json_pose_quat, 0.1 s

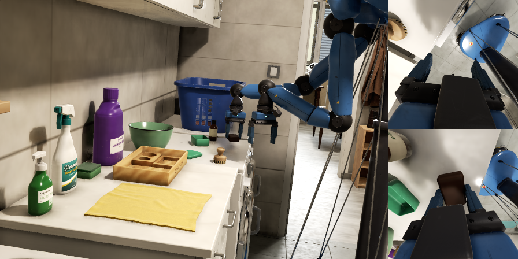R 590 32 52, 0 0 -100, -79 -62 0, 54. L 335 250 103, 0 0 -100, -62 -78 0, 94. Base. Camera -463 1979 479, 54 -82 -18, -82 -56 7
{"right": {"position": [0.590, 0.032, 0.052], "rotation": [0.002, -0.899, 0.437, 0.000], "gripper": 0.054}, "left": {"position": [0.335, 0.250, 0.103], "rotation": [0.000, 0.945, -0.328, -0.002], "gripper": 0.094}, "base": [0.000, 0.000, 0.000]}

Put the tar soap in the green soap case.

{"right": {"position": [0.592, 0.031, 0.059], "rotation": [0.002, -0.899, 0.438, 0.000], "gripper": 0.049}, "left": {"position": [0.362, 0.250, 0.103], "rotation": [0.002, 0.920, -0.393, 0.002]}}
